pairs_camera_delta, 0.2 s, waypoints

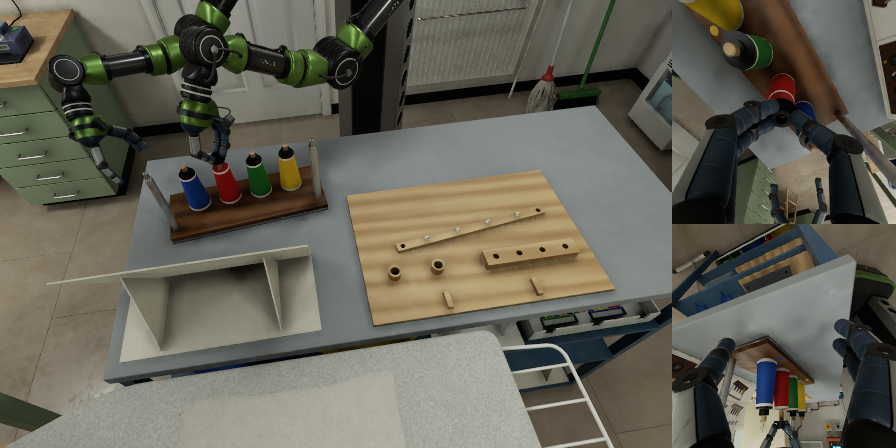R -543 -163 1046, 45 58 68, 13 -79 60, 110, tips 0 -65 146, 12 62 147, -12 63 147. L -283 -163 929, 5 60 80, -46 72 -52, 13, tips 0 15 145, 12 -14 147, -12 -17 146. Base. Camera 813, -4 -60 -80

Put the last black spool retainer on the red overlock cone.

R: position x=+0 y=+0 z=+0 grip=+1 thumb thumb_x=+0 thumb_y=+0 thumb_z=+0 index index_x=+0 index_y=+0 index_z=+0 middle middle_x=+0 middle_y=+0 middle_z=+0 | L: position x=+0 y=+1 z=+2 grip=-13 thumb thumb_x=+0 thumb_y=-3 thumb_z=-1 index index_x=+0 index_y=+2 index_z=-1 middle middle_x=+0 middle_y=+5 middle_z=-1 | base forward=+0 left=+0 turn_left=+0.0
